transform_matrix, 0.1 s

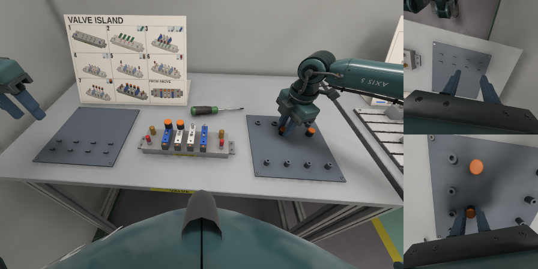R 491 -265 21, 0 0 -100, -96 -27 0, 22. L 415 409 155, 1 0 -100, 7 100 0, 45. Base. Head 0 48. Camera 108 0 422, 67 0 -74, 0 -100 0
right matrix: 0.272 -0.962 0.003 0.491 -0.962 -0.272 0.004 -0.265 -0.003 -0.004 -1.000 0.021; gripper: 0.022
left matrix: -0.997 0.074 0.009 0.415 0.074 0.997 -0.001 0.409 -0.009 -0.001 -1.000 0.155; gripper: 0.045
base: 0.000 0.000 0.000
head: 0.000 0.838

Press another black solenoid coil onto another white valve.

right matrix: 0.272 -0.962 0.003 0.492 -0.962 -0.272 0.004 -0.265 -0.003 -0.004 -1.000 0.021; gripper: 0.010
